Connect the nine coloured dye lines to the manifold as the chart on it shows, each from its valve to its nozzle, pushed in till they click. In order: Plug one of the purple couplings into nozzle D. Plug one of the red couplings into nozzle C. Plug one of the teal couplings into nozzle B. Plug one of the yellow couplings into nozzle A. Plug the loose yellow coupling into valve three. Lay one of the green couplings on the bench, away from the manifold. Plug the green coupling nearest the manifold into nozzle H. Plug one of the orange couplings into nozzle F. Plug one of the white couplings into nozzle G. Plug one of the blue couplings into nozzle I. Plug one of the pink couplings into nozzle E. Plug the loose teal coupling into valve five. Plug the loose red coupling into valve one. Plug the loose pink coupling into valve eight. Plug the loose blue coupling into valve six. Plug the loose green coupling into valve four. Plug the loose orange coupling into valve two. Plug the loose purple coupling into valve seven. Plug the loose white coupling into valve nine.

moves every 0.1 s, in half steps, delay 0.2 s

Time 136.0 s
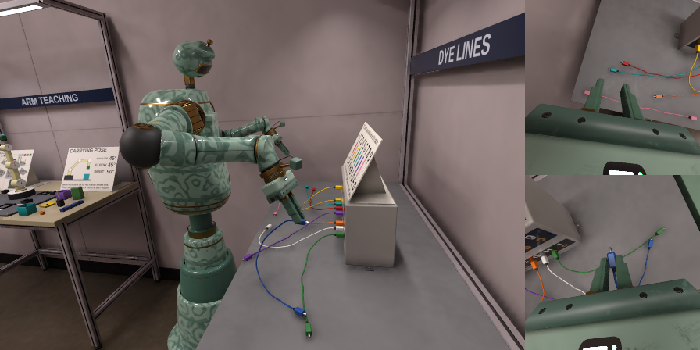C516 R523589424544587480459500409013e443519395 L530582625562578488481500402030e432558659

R544566575501480498500e606504529
R545566574501484498500e599518534
R547568570502488501500e596530542
R559564559502490501500
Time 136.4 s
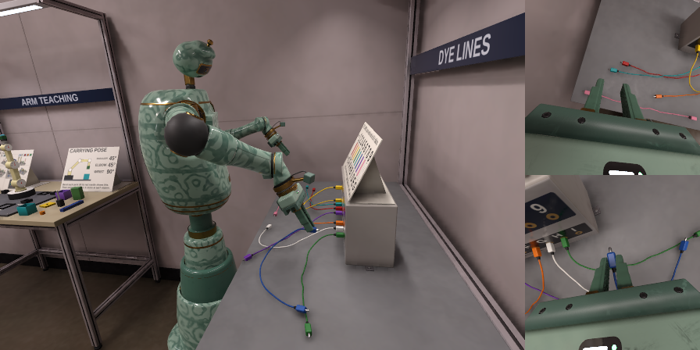C516 R532601438546587485471499404013e466519401 L530582625561578488481500402030e432558659

R565560543
R559542521
R545526504
R524510495
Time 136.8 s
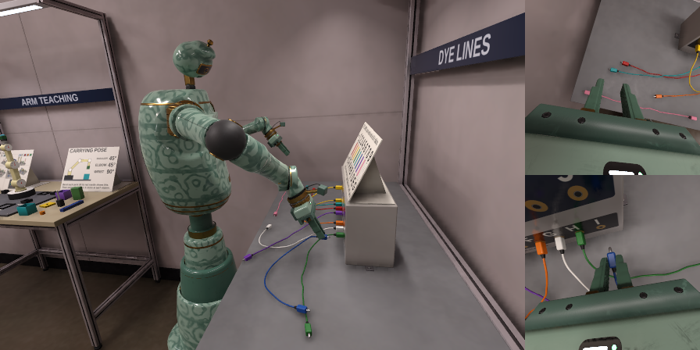C516 R545615449546588488476500403013e482525410 L530582625561578488481500402030e432558659

R510502497
R503498500
hold
hold
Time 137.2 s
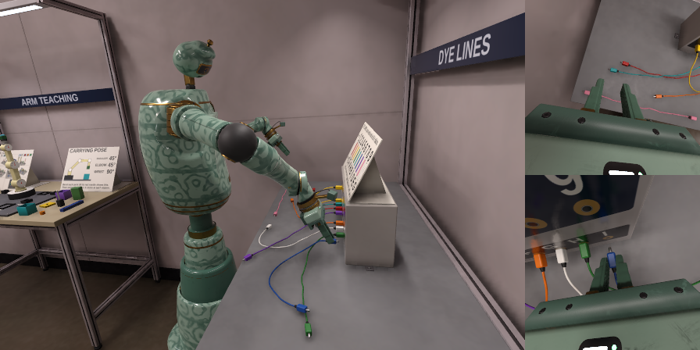C516 R548617449547588489476500403013e483526412 L530582625562578488481500402030e432558659

hold
R498500499
R497500498500498500500
hold
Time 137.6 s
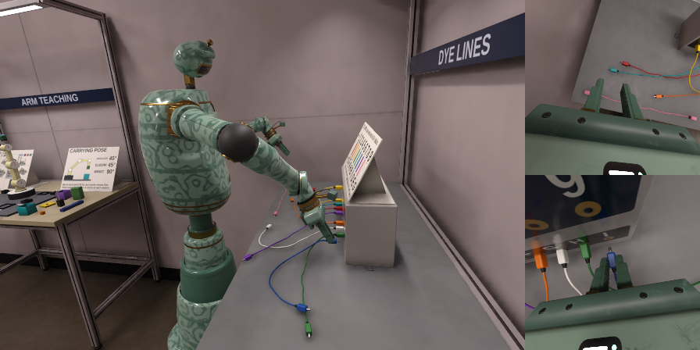C516 R548617449547588488476500403013e483526412 L530582625562578488481500402030e432558659

hold
hold
R501498498499502504500
R503496500501502508500
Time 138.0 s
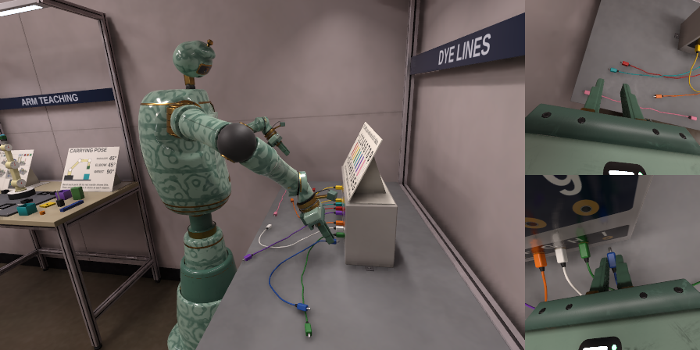C516 R548617448547588489477500403013e483526411 L530582625562578488481500402030e432558659

R504496501504500511500
R503496500504500511500
hold
R500498500
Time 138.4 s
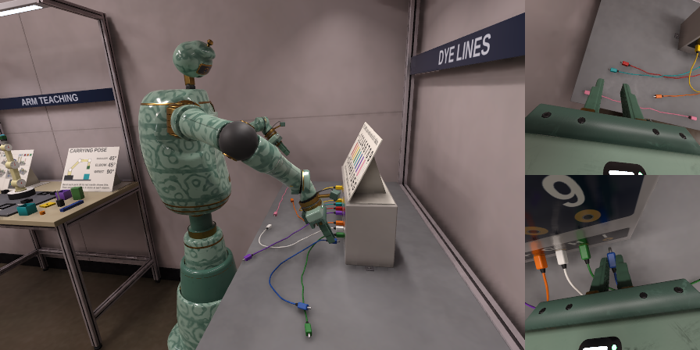C516 R549616448541591490476500403013e484524412 L530582625562578488481500402030e432558659

hold
hold
hold
R503500500
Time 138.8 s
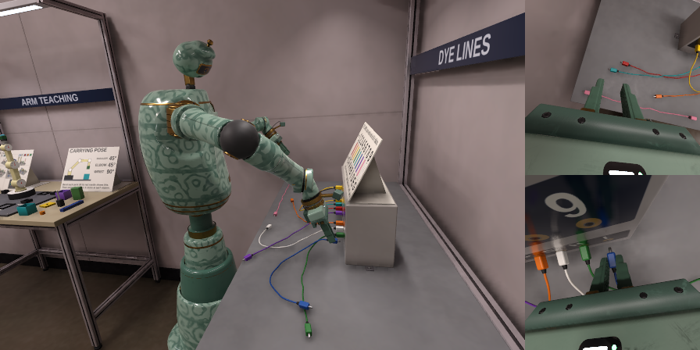C516 R549616448540591490476500403013e485524412 L530582625562578488481500402030e432558659

R507500498
R510500497
R511500498
R511498498
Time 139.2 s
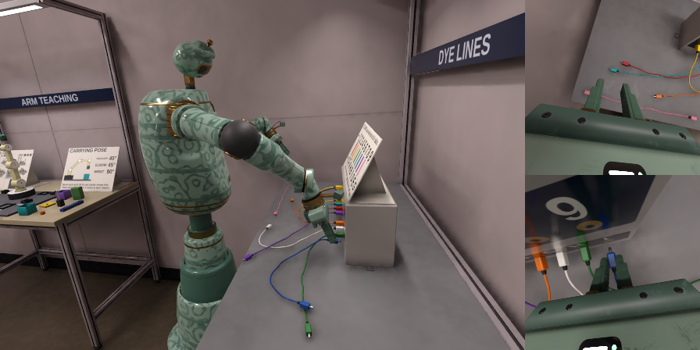C516 R550616448540591490476500403013e485524413 L530582625562578488481500402030e432558659

R511498498
R511498496
R510500497
R512500497
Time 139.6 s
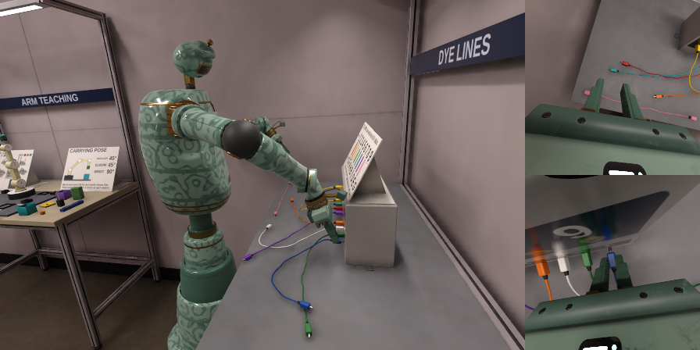C516 R552616447540591490476500403013e486524413 L530582625562578488481500402030e432558659

R515500496
R518500496
R519500494
R523500492
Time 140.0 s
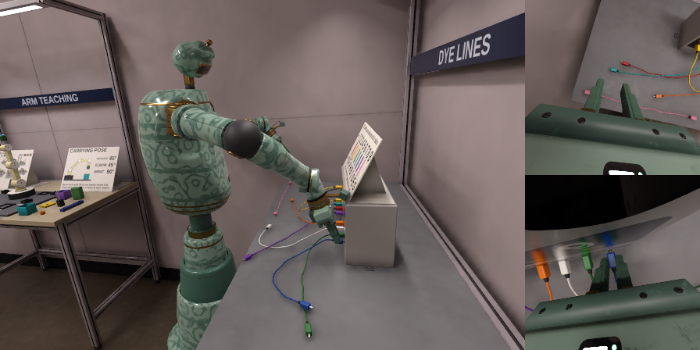C516 R553616447539592491476500403013e487524414 L530581625562578488481500402030e432558659

R525500494
R503502500500500500500
R503500500500500497500
R503500500
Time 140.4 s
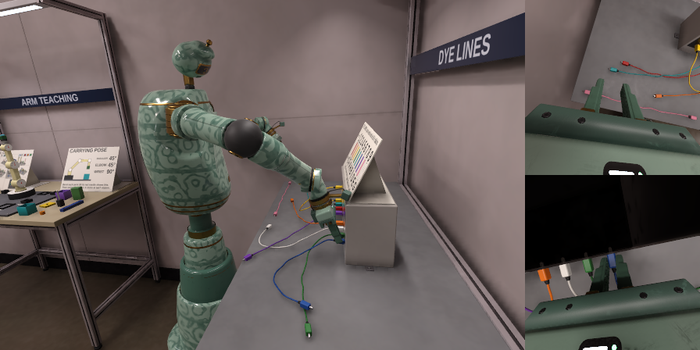C516 R554616447538592491476500403013e487524415 L529581625562578488481500402030e432558659

hold
hold
hold
R500500500500500500500
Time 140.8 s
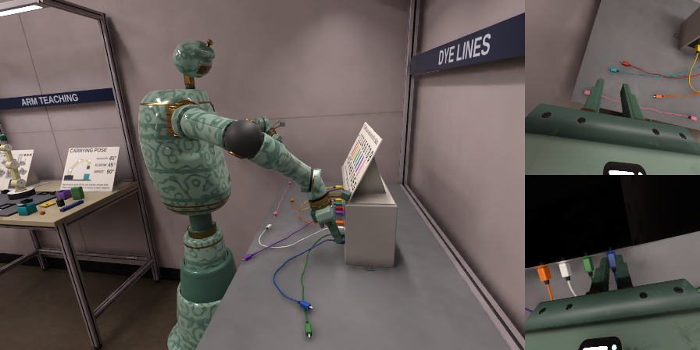C516 R554616447539592491476500403013e487524414 L530582625562578488481500402030e432558659

hold
hold
hold
R500500500500500500517
hold
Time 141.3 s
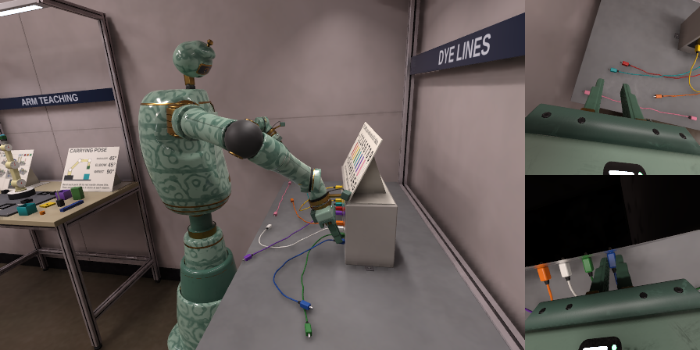C516 R554616447539592491476500403013e487524414 L530582625562578488481500402030e432558659

hold
R494482501500500497500
R486456505
R479436522499490494500
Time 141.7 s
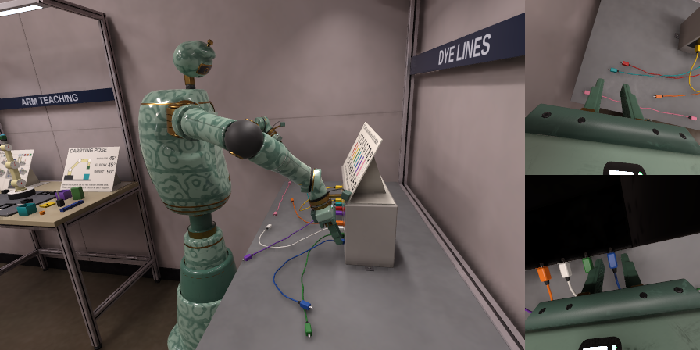C516 R554615447539591490476500403030e486524414 L530582625561578488481500402030e432558659

R474430545499478492500
R472434564500470487500
R475440574501466486500
R477444575500464483500
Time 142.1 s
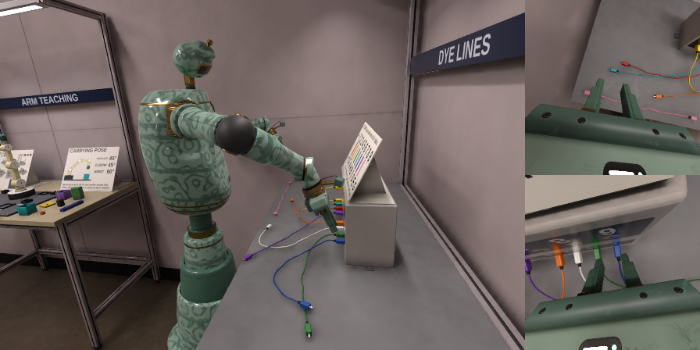C516 R549603453544589494486501401030e481520409 L530582625562578488481500402030e432558659

R475446576500464483500e497486498
R475446576501464486500
R475444576501464486500
R478454566501468486500
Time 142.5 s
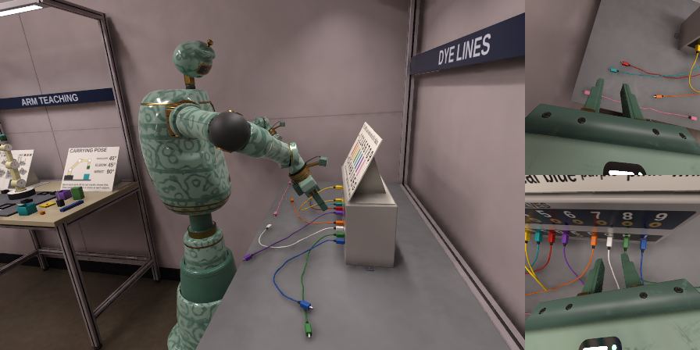C516 R544592469555584507511501401030e480517408 L530582625562578488481500402030e432558659

R482464551501474488500
R489478532500484493500
R495490514
hold
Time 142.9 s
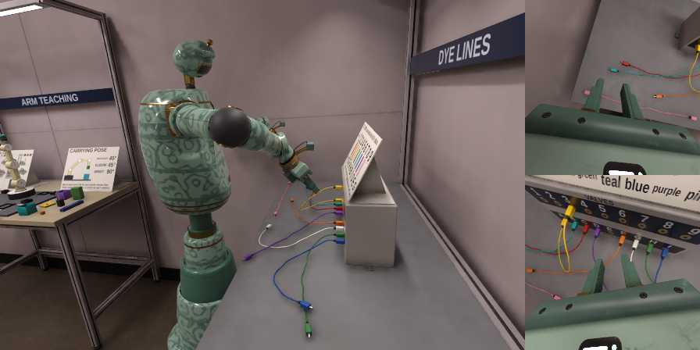C516 R540582482559578519533499405030e481516409 L530582625562578488481500402030e432558659

R500500500
hold
hold
hold
B500495497
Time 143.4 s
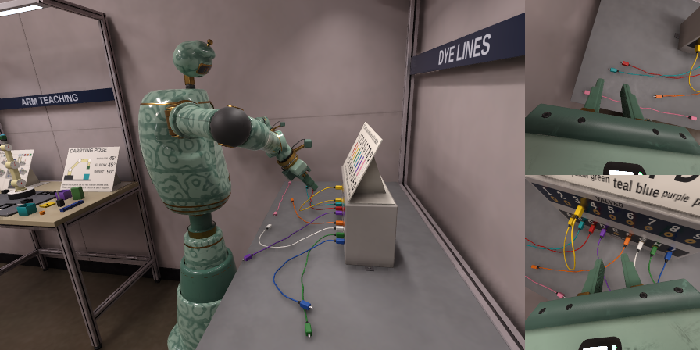C516 R540582483559578520533499406030e481516409 L530582625562578488481500402030e432558659

B500487492
B499478486
B499470480
B498463475
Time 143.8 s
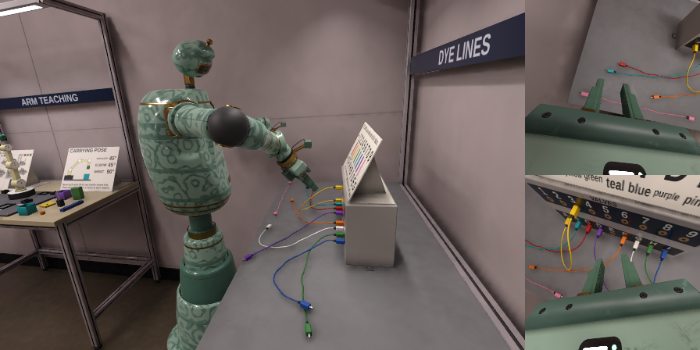C516 R539582473560578518530498405030e478516403 L533582616561578486478500402030e435558654

B498456471
B498451468
B497447465
B497446464
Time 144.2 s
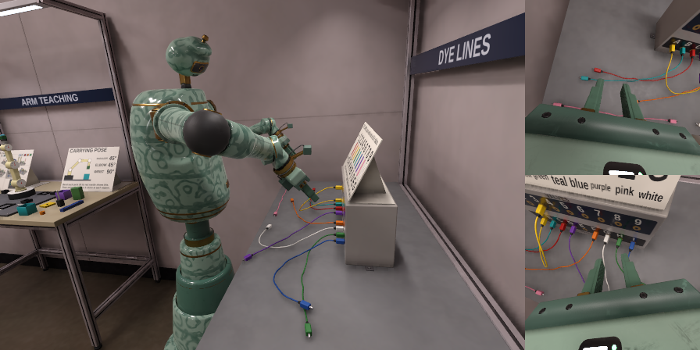C516 R534582444561578513522499402030e468516381 L540582587560578481470500405030e445558635

B497444463
B497445464
B497448466
B497451468
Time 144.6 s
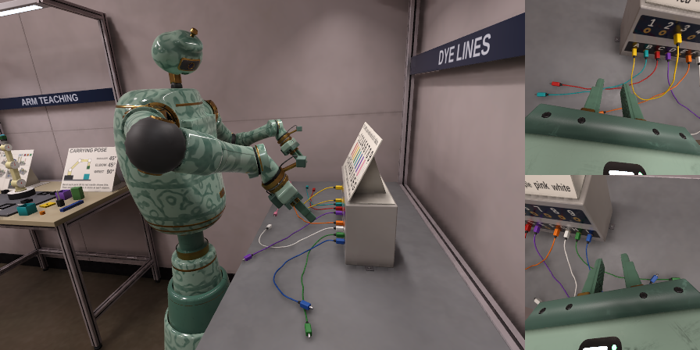C516 R524582410562578506511499401030e452516354 L545582551557578475460500408030e456558609

B498457471
B499463476
B499471481
B499479486
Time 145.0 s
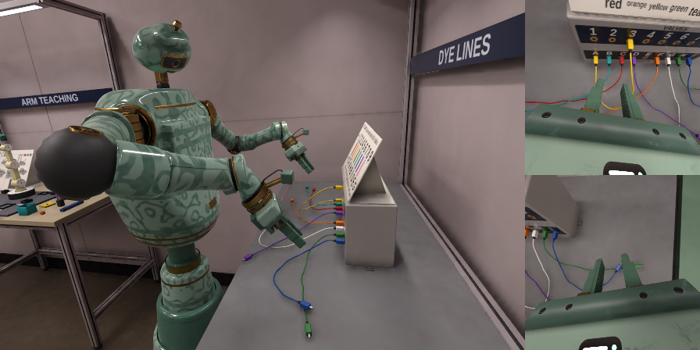C516 R515582387563578502504499400030e437516333 L546581526556578471454500411030e463558587

B499488492
hold
hold
hold
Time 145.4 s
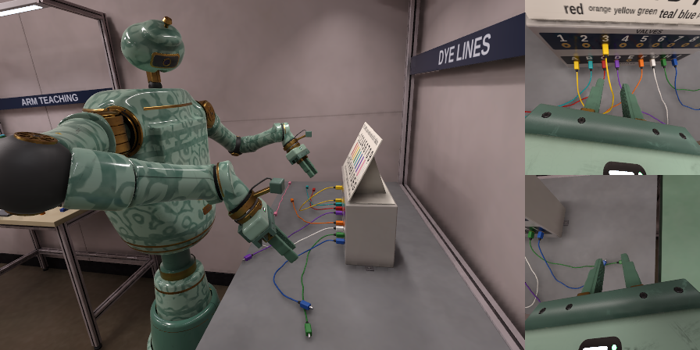C516 R511582378563578500502499400030e431516327 L546581517555578470451500413030e464558580

hold
hold
hold
hold
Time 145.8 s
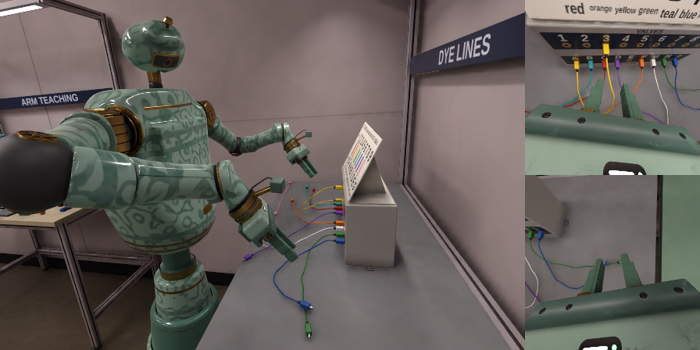C516 R511582379563578500502499400030e431516327 L546582517555578470451500413030e464558580

L491500506500510500500
L478500509500520500500
L468498516500530500500
L463498520500536500500e463470530
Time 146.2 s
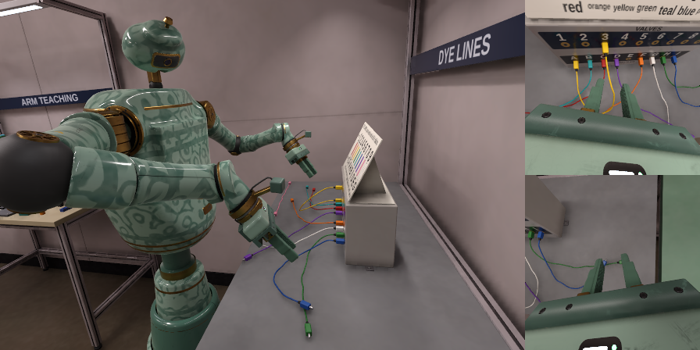C516 R511582379563578500502499400030e432516327 L544582518552578464443500418030e462556583

L459500522500538500500e462476524
L457504520500540500500e464484518
L457514520502540501500e466494512
L458524523502540501500
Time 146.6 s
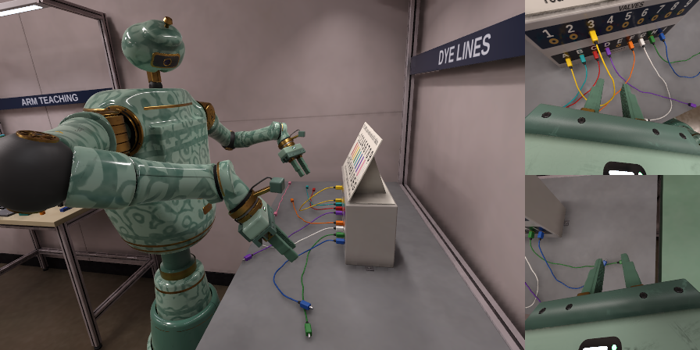C516 R511582379563578500502499400030e431516327 L536582522542578453425501434030e454551588

L458530523500540503500
L458534523499538502500
L456536522500538500500
L456536522502540501500
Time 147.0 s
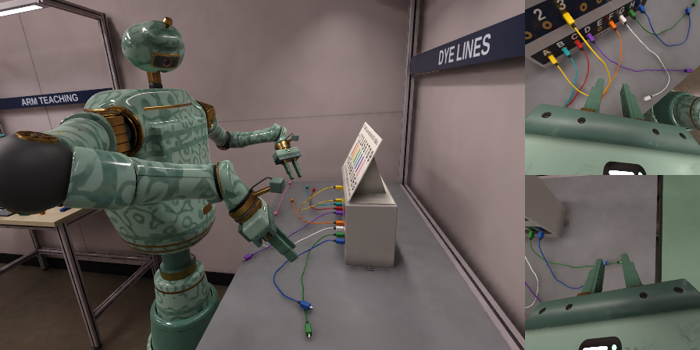C516 R511582379563578500502499400030e431516327 L526589528525578443408500461030e447551589

L458538523502540501500
L456544525502540501500
L456554525502538501500
L456562525502538501500e496518489
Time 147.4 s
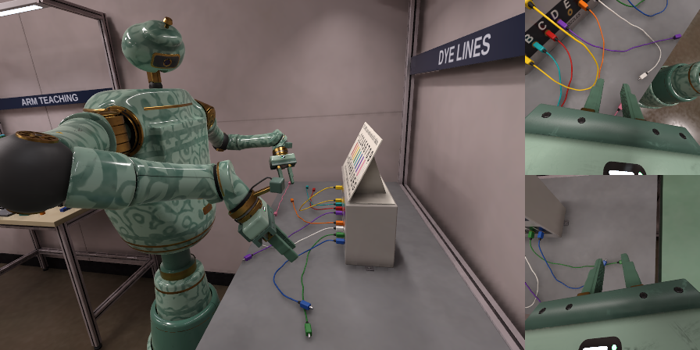C516 R511582379563578500502499400030e431516327 L517598533507578438401501489030e444552589

L455566526500540500500
L458566526500538500500
L466554522502530501500
L474540515502522501500
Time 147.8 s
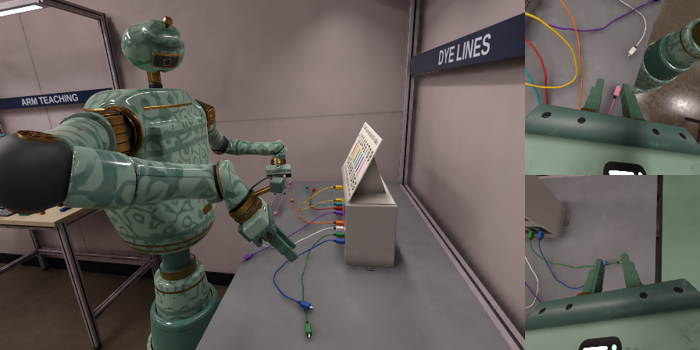C516 R511582379563578500502499400030e432516327 L508611538490578439401501516030e443556586

L486522509502512501500
hold
hold
L500498500500500500500
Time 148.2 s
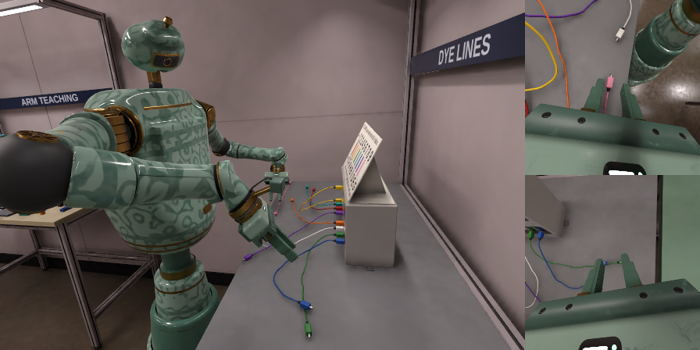C516 R511582379563578500502499400030e432516327 L506615540485579440403500524030e444557585

hold
L498502499
L498514496
L499530492500498500500
L497544488501496498500
L496552485501494498500
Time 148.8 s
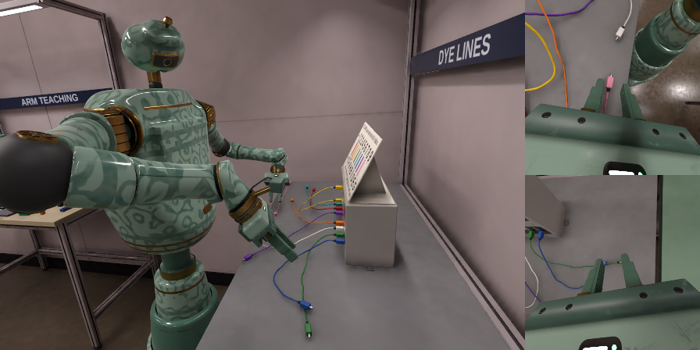C516 R511582379563578500502499400030e432516327 L506618539485579440403500523030e444559584

L497544488
L499528492
L500514497500498500500
hold
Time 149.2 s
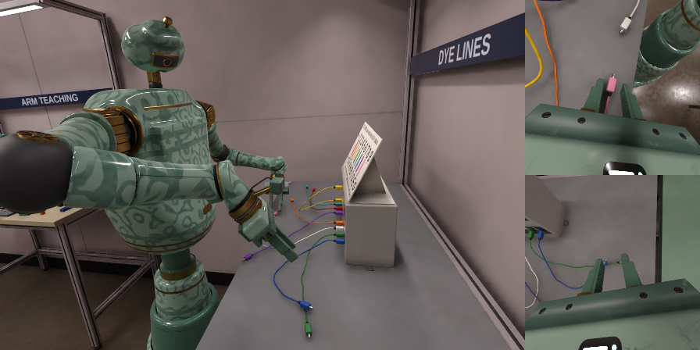C516 R511582379563578500502499400030e432516327 L505627536487579440402500521030e443565580

hold
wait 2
L498500499500500500470
hold
hold
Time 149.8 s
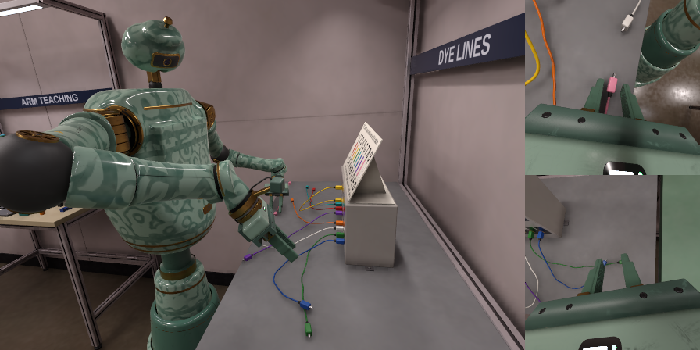C516 R511582379563578500502499400030e432516327 L505628536488579440402500520030e443565580

hold
L500494503
L504472508500494500500e491490508
L506448512500484500500
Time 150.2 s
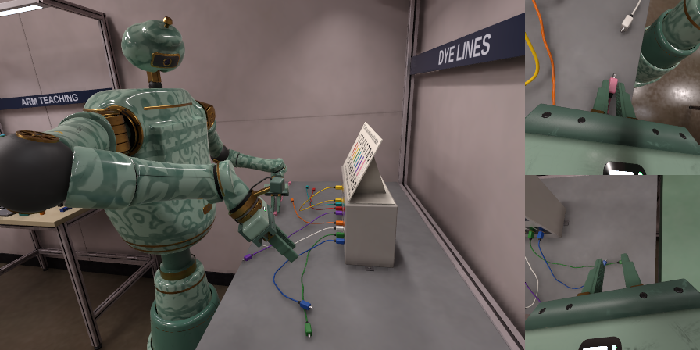C516 R511582379563578500502499400030e432516327 L505628536488579440402500520013e443565580

L508430499500474500500
L512420481500466500500
L514420465500462500500
L514424458498462499500
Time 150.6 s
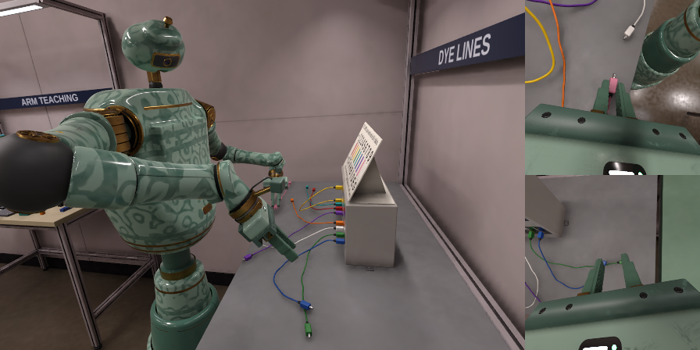C516 R511582379563578500502499400030e432516327 L507615536498579439400500503013e438559584

L515430456498462499500e480494503
L521438456498460499500
L538458453498460499500
L554474451498462499500
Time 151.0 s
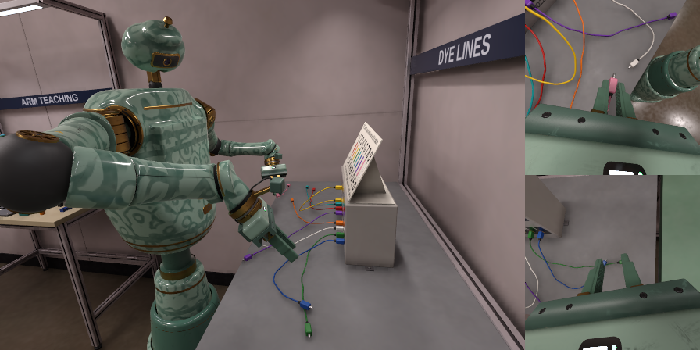C516 R511582379563578500502499400030e432516327 L510600527516579441403501475013e434557586

L565486449498462499500
L568490449500460500500e558528479
L568492449500460500500e561536468
L567492450500460497500e561542458
